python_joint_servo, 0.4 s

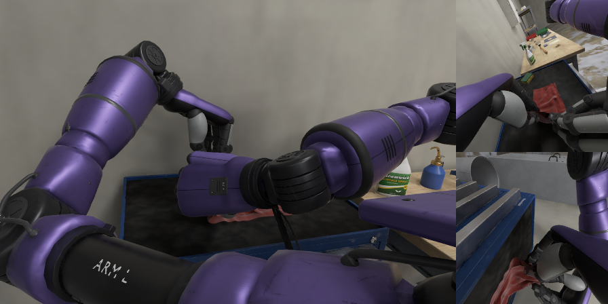R joints 103 -20 -99 90 -150 79 -155, 677 372 68, 84 -24 -48, 26 97 -3, 0, tips 25 66 219, 37 89 220, 7 91 219, -22 88 213, -48 91 191. L joints 76 43 -42 83 103 -94 -32, 771 336 112, -13 -11 -99, -27 96 -7, 0, tips 25 -67 219, 37 -90 220, 7 -85 218, -22 -88 213, -48 -92 191. Torso joints 391. Camera 12 541 431, 90 -29 -32, -29 -96 5
right.servo_j([1.803, -0.353, -1.720, 1.565, -2.618, 1.387, -2.714])
right.gripper.move(0.000)
right.move_thumb(0.025, 0.066, 0.219)
right.move_index(0.037, 0.089, 0.220)
right.move_middle(0.007, 0.091, 0.219)
right.move_ring(-0.022, 0.088, 0.213)
right.move_little(-0.048, 0.091, 0.191)
left.servo_j([1.325, 0.756, -0.738, 1.456, 1.805, -1.641, -0.566])
left.gripper.move(0.000)
left.move_thumb(0.025, -0.067, 0.219)
left.move_index(0.037, -0.090, 0.220)
left.move_middle(0.007, -0.085, 0.218)
left.move_ring(-0.022, -0.088, 0.213)
left.move_little(-0.048, -0.092, 0.191)
torso.move(0.391)

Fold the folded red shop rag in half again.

right.servo_j([1.788, -0.244, -1.649, 1.665, -2.640, 1.342, -2.616])
right.move_thumb(0.027, 0.075, 0.217)
right.move_index(0.037, 0.086, 0.219)
right.move_middle(0.007, 0.092, 0.219)
right.move_ring(-0.022, 0.089, 0.213)
right.move_little(-0.048, 0.092, 0.191)
left.servo_j([1.341, 0.747, -0.751, 1.506, 1.746, -1.621, -0.591])
left.move_thumb(0.028, -0.087, 0.213)
left.move_index(0.036, -0.080, 0.217)
left.move_middle(0.007, -0.084, 0.217)
left.move_ring(-0.022, -0.089, 0.213)
